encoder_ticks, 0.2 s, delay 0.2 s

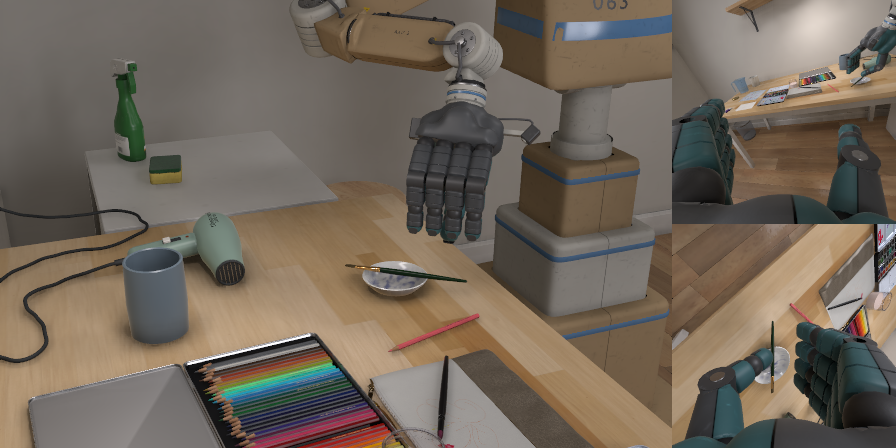R joints -14 68 127 34 -80 71, 403 -520 107, 40 -33 -85, 68 -52 52, 32, tips 0 -30 180, 43 27 184, 14 27 184, -14 27 184, -43 27 184. L joints 36 14 68 92 -72 -1, 662 25 207, 25 -96 -15, -94 -20 -27, 156, tips 0 97 180, 43 -93 183, 14 -93 183, -14 -93 183, -43 -93 183. Torso joints 486. Camera 1415 -1050 588, -87 30 -39, 34 94 -1
1889,2823,3498,2440,1140,2853,32,0,-30,180,43,27,184,14,27,184,-14,27,184,-43,27,184,2458,2209,2818,3097,1223,2036,156,0,97,180,43,-93,183,14,-93,183,-14,-93,183,-43,-93,183,486

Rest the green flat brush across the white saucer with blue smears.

1838,2995,3577,2510,1188,3003,45,0,-38,180,43,36,184,14,36,184,-14,36,184,-43,36,184,2457,2209,2819,3096,1223,2036,156,0,97,180,43,-93,183,14,-93,183,-14,-93,183,-43,-93,183,486
